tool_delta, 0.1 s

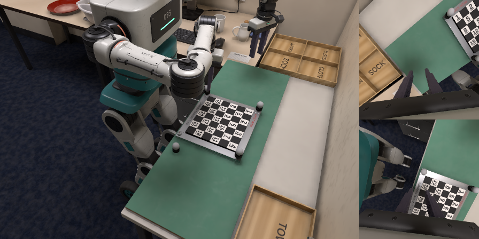R 91 661 828, 0 100 0, 96 0 -28, 41. L 349 641 1041, 0 100 0, -83 0 -55, 40. Base. Camera 788, 0 72 69, 100 1 0

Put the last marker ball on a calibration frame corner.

R461494501501499505500 L500500500500500500500 B500500500
